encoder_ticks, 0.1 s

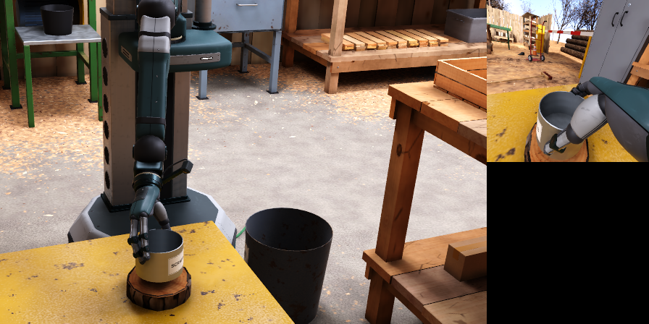R joints 20 77 65 -20 38, 795 -240 109, 52 20 -83, 62 -76 21, 96, tips 15 -8 124, 21 106 123, 4 100 127. Torso joints 486. Camera 2002 -635 875, -83 39 -40, 41 91 6
2281,2928,2790,1819,2481,96,15,-8,124,21,106,123,4,100,127,486

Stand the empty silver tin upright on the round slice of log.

2281,2953,2769,1813,2468,81,14,13,127,19,94,126,5,88,127,486
